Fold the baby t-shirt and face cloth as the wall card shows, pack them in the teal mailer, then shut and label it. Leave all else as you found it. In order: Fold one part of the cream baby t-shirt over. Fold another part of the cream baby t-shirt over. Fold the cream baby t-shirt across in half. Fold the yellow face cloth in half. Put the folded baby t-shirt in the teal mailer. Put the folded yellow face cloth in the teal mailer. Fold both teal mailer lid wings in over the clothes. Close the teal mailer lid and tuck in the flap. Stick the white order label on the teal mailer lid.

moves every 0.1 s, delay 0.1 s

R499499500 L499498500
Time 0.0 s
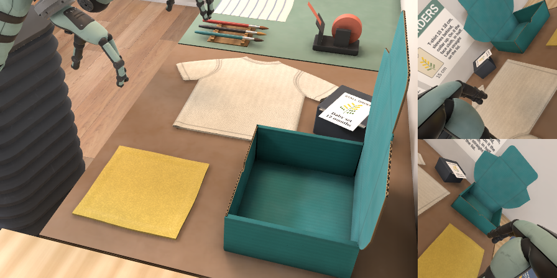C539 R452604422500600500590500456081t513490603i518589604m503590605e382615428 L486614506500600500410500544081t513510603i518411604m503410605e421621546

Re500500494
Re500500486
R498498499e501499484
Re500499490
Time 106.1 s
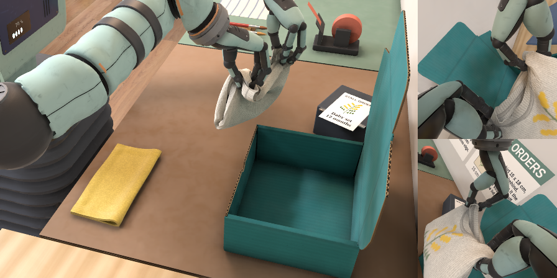C539 R515603413510599502598489518004t514530605i514547605m504546606e447575346 L533603432505600494436508577005t510477605i518461604m502459607e498590518

R511499476500492499500 L503499483499491499500i498514493
R511499476500492499500 L503499483499491498500
R511498477500493499500 L503498483499491498500
R511499478500493499500 L503498483499491499500
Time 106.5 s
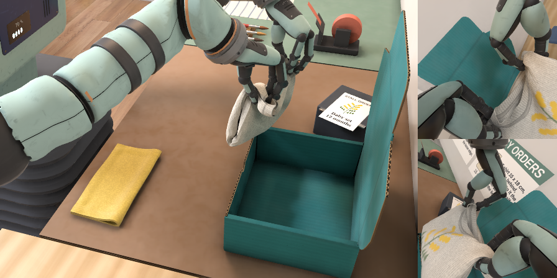C539 R521603401511599503595488530004t515530605i514547605m504546606e442577342 L535603423508600494425510566005t509478605i517461604m502459607e498588510

R512499479500493499500 L504499485499491499500
R511499482500494500500 L504499487499492498500
R510499485500494500500 L503499488499494499500
R508499488500495499500 L502498491499495499500
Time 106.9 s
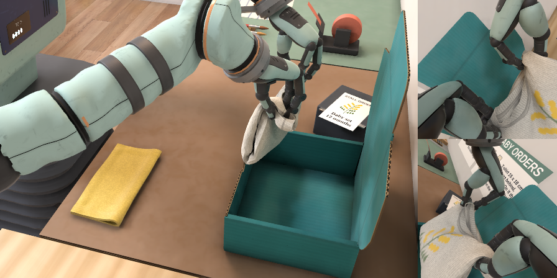C539 R527603392511599505591488540004t515530605i514547605m504546606e440579341 L537603416510599494418512555005t509478605i517461604m502459607e498587502

R507499492500496499500 L502499494500495499500
R506501495499497500500 L502502497500496500500
R504505497499498500500 L502505499500497500500
R504509498500498500500 L502509499500497499500
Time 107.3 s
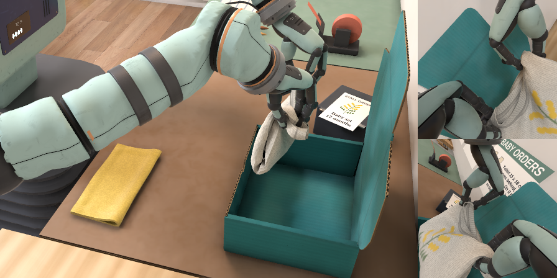C539 R530604388511599506588488546004t516530605i514547605m504546606e441580342 L539604413510599494414512550005t508478605i517461604m502459607e497586497

R504512498500498500500 L501512499
R503514498 L500514499499498500500
R502514498499499500500 L500514500
R501511499 L501511501500499500500
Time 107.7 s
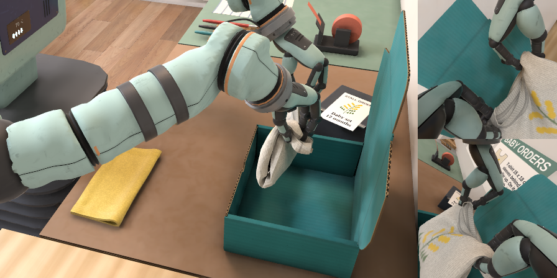C539 R532611387511599506587488548004t516530605i514547605m504546606e442584343 L540611412511599494413512547005t508478605i517461604m502459607e496589496

R501508500500499500500 L500508501500499500500
L499504501
hold
R499499501
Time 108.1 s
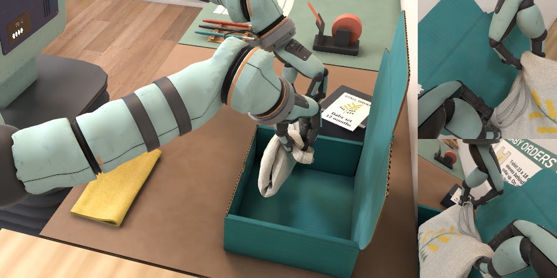C539 R533614386510599506586488549003t516530605i514547605m504546606e442586343 L540614411511599494412512546005t508478605i517462604m502459607e496591495

hold
hold
hold
hold
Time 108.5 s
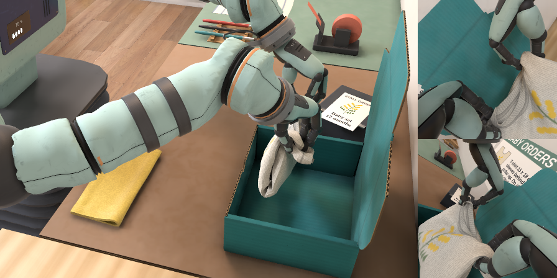C539 R533614386511599506586488549003t516530605i514547605m504546606e442586343 L540614411511599494412512546005t508478605i517462604m502459607e496591495

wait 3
R498502501 L498503502
R497507501 L498507502
R497511502 L497510502
R497513502 L497513503
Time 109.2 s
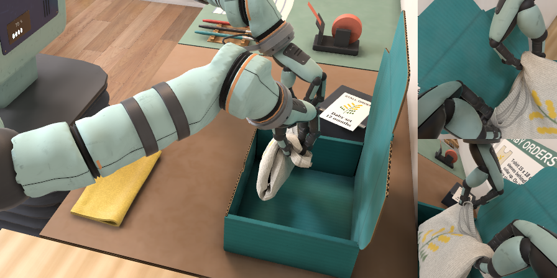C539 R532617386511599506586488549003t516530605i514547605m504546606e442587343 L540617411511599494412512546005t508478605i517462604m502459607e496592496

R497514502 L497515503
R496515502 L497515502
R497515502 L496515502
R497515502 L497515503
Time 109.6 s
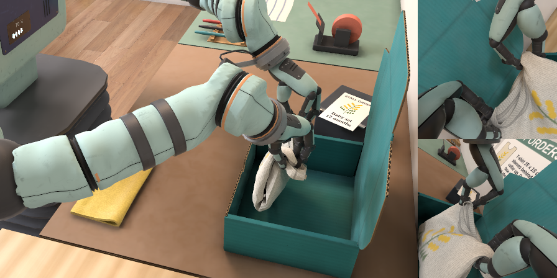C539 R531624387511599506586488549003t516530605i514547605m504546606e440591343 L539624412511599494412512546005t508478605i517462604m502459607e495596497

R497514501 L498514502
R498514501 L498514502
R500513501 L500513502
R503512500500501499500 L502512501500499499500
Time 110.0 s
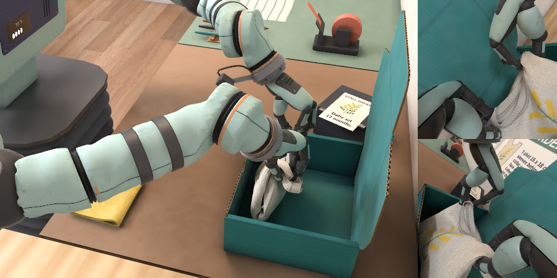C539 R531631387511599506586488549003t516530605i514547605m504546606e439595344 L538631412511599494412512546005t508478605i517462604m502459607e494600497

R505512499500502499500 L505512500
R507512499500502499500 L507512500499500499500
R509511498500502498500 L508511499499500498500
R509511498501502498500 L509510499499499498500
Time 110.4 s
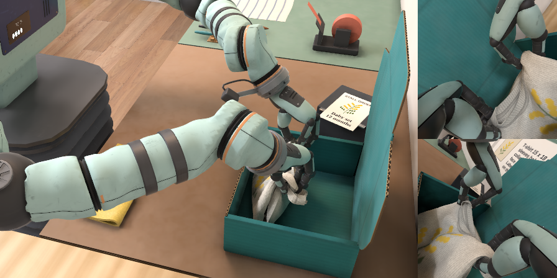C539 R534637386512599506587487547003t516531605i514547605m504546606e440598346 L541637412512599494412514546005t508478605i517462604m502459607e492602497

R509510498500503499500 L509510499
R508509498500503499500 L508510499499499499500
R508509498500502499500 L507509499
R507509498500502499500 L506508499499500499500
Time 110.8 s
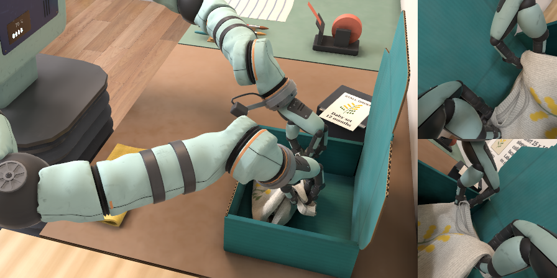C539 R538643385514599507589485543004t516531605i514547605m504546606e442601349 L545643411514599493412515544005t508478605i517461604m502459607e491603494

R507509498500502499500 L507508499
R507509499500502499500 L507509499499499499500
R507508498500502499500 L507508499
R507508498500502499500 L507507499
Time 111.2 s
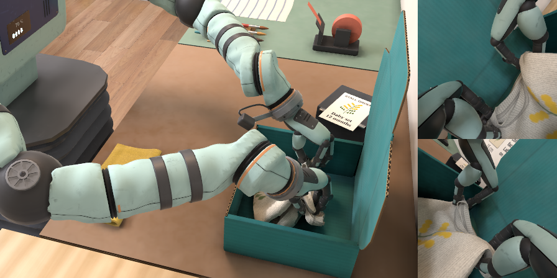C539 R542647384515599507590484541004t516531605i514547605m504546606e444603352 L549648410515599493411517543005t508477605i517461604m502459607e490604492

R506507499 L506506499500500499500
R505505499499501499500 L505506500
R505503499 L504504500
R503503500500501500500 L502503500
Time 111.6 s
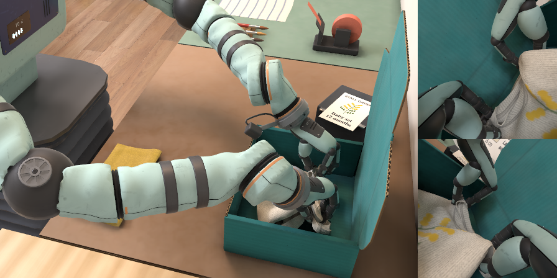C539 R545651383516599507590483539004t516531605i514547605m504546606e446605356 L552651409516599493412517544005t508477605i517461604m502459607e489604489

R501501501500501500500 L501501501
hold
hold
hold
hold
